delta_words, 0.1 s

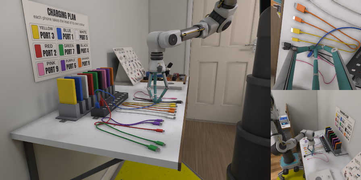R 99 273 839, 0 100 0, -89 0 45, 0, tips 0 -9 200, 4 2 201, -4 2 201. Base. Camera 286, 0 25 97, 100 2 0

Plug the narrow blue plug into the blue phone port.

R down 2 near 1 tipaway 0 open 21t500516493i478487489m523487489
